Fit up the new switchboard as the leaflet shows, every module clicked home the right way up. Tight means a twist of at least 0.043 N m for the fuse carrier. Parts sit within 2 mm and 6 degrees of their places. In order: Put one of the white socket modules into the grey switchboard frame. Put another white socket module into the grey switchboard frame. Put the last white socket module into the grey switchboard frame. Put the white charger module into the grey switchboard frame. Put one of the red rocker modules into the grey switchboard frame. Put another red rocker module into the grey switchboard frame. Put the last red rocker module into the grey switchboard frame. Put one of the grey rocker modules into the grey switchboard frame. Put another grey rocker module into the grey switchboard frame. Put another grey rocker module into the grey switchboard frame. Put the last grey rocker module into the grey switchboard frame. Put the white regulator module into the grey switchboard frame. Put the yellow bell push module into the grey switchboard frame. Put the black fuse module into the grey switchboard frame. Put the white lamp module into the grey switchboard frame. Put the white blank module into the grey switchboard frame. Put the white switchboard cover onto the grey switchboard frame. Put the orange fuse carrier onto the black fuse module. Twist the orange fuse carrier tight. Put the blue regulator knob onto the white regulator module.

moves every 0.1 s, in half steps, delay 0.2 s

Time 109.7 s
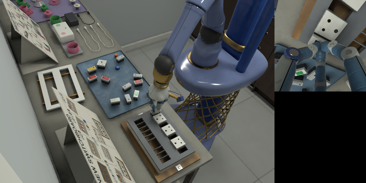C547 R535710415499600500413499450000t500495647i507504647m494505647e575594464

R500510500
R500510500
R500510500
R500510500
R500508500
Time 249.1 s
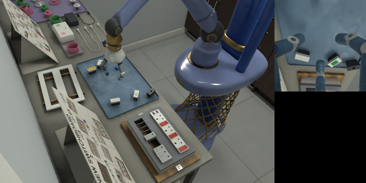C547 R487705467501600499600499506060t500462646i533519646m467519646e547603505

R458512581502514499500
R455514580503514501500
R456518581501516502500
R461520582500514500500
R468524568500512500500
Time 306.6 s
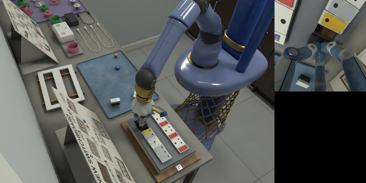C547 R518713400500600499411499454000t500494647i505504647m493504647e561607455

R500474526500486500500t500505496i493494494m507496495
R496476543500478500500t500502498i498497497m503498498
R495484554500472500500t500493500i506502499m496503500
R496490558502470499500t500498500i503501499m499501500
R495492561502470499500t500493500i506503500m495503500
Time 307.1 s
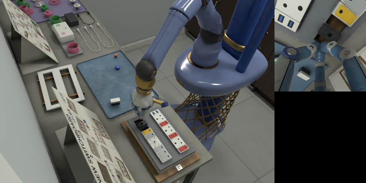C547 R518708407500600499418499443000t500493647i506504647m493504647e562603460

R495494561502470499500t500498500i503501500m498501500
R495498561502470499500t500493500i507504500m493504500
R494500559500468500500t500489500i510506500m490506500
R492500560500468500500t500488500i511506500m489506500
R493502561502470499500
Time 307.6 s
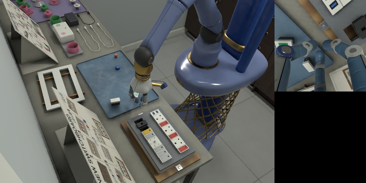C547 R517707424500600499438499421013t500485647i513507646m487507646e563597471

R494504559502470499500
R495508556500470500500
R494512559500470500500
R494518557503470501500
R496526547503476501500
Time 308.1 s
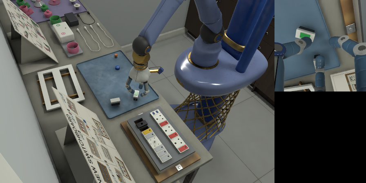C547 R516708441500600499465499406035t500475647i522513646m478512647e564593480

R497530534502482499500
R498526520500490500500
R501520508500496500500
R501510502
hold
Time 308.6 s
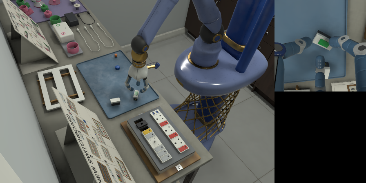C547 R515715451500600499482499402035t500475647i522513646m478513647e561594484

hold
R500500500
hold
R499506498
R497510497
R497514497
R497518497
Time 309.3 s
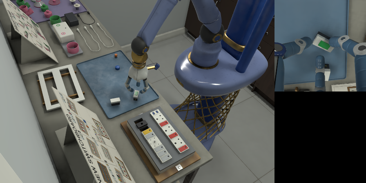C547 R515717451500600500482500402035t500475647i522513646m478513647e560595484

R499518498
R502518499
R502514499
R499508498
R500504500
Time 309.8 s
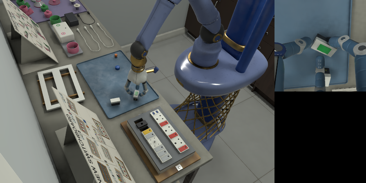C547 R514722450500600500482500402035t500475647i522513646m478513647e557597482

R500502500
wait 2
Rt500503500i498499500m502499500
Rt500505500i496498500m504498500
Rt500505500m504498500
Rt500505500i496498500m504498500
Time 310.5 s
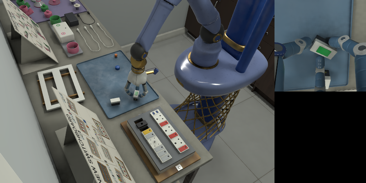C547 R514723450500600500482500402034t500475647i522513646m478512647e556598481

Rt500505500i496498500m504498500
Rt500505500i496498500m504498500
Rt500501499i499499499m502499499
Rt500504498i495497497m506497497
Rt500507496i491495495m510494495
Ri490495495
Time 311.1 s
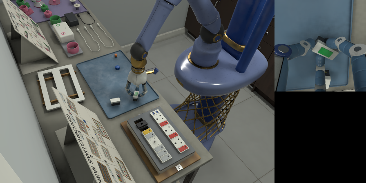C547 R514723450500600500482500402023t500482647i518510647m482510647e556598482

Rt500507497
R500498500i491495496
R500486500
R500472500
R500458500
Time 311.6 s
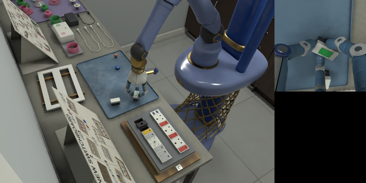C547 R514723450500600500482500402021t500483646i517510646m483509646e556598482

R503448497500502500500
R505444481500510500500
R506446463500518500500
R508458447500524500500
R511472439500528500500
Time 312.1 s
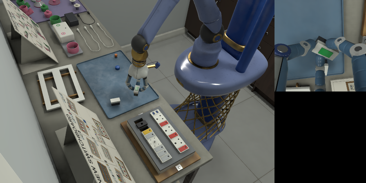C547 R515711448499600500479500402021t500483646i517509646m483509646e563593484

R512484434499530498500
R511490433499532498500
R512494434500532500500
R512496436500530500500
R512498436498530501500
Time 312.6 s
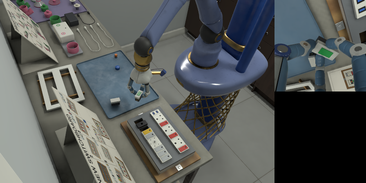C547 R517703431500600500453500412021t500483646i517509646m483509646e565593477

R514502435498530501500
R512502436500530500500
R512502434500530500500
R512506434498530501500i491496496m510496495
R513508438498530501500
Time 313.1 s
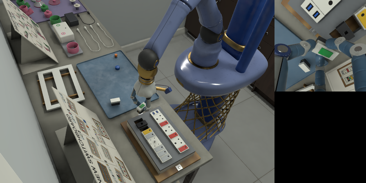C547 R521703413500600501429500430021t500483646i517509646m483509646e565598466

R511510448498524501500
R507512460498518501500
R503514477500510500500
R501514491
R501510497
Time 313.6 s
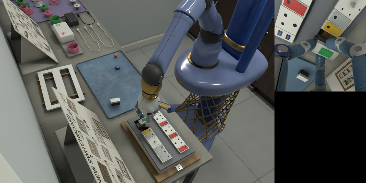C547 R523706397500600500414500449021t500483646i517509646m484509646e564604456

R500502500498500501500
hold
hold
hold
R503502501
